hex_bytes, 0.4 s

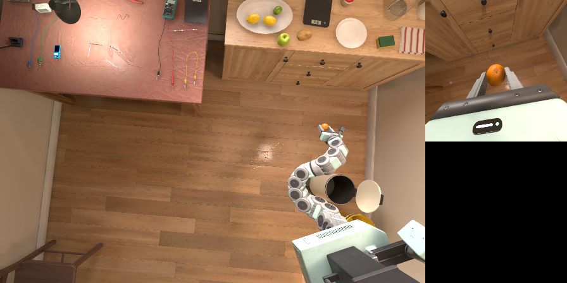R 697 1442 166, 11 84 53, 99 -4 -14, 46. Base. Camera 2251, 0 100 6, 100 0 0

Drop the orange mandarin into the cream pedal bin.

2EFAF08E277069D7FEE0A800800800
